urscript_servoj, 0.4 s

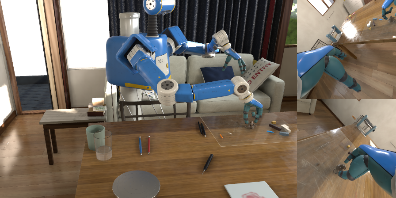R joints 55 43 -41 75 72 -62 -11, 694 -158 42, 0 0 -100, 74 67 0, 20, tips 15 22 124, 15 71 126, 7 44 74. L joints 43 64 -21 130 58 -98 56, 506 217 182, 0 0 -100, -100 0 0, 96, tips 15 12 123, 21 -106 124, 4 -106 125. Torso joints 476. Base. Camera 815 -1412 611, -45 81 -37, 87 49 0
servoj([0.9519, 0.7562, -0.7195, 1.3136, 1.2488, -1.0852, -0.1925]) # right
rq_move(202) # right
set_thumb([0.015, 0.022, 0.124]) # right
set_index([0.015, 0.071, 0.126]) # right
set_middle([0.007, 0.044, 0.074]) # right
servoj([0.7435, 1.1191, -0.3600, 2.2771, 1.0101, -1.7077, 0.9826]) # left
rq_move(0) # left
set_thumb([0.015, 0.012, 0.123]) # left
set_index([0.021, -0.106, 0.124]) # left
set_middle([0.004, -0.106, 0.125]) # left
set_torso([0.476])
set_base([0.000, 0.000, 0.0000])

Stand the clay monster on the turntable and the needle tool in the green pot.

servoj([0.9529, 0.7538, -0.7201, 1.3098, 1.2484, -1.0845, -0.1935]) # right
rq_move(222) # right
set_thumb([0.015, 0.027, 0.124]) # right
set_index([0.015, 0.066, 0.126]) # right
set_middle([0.006, 0.044, 0.073]) # right
set_base([0.000, 0.000, 0.0003])
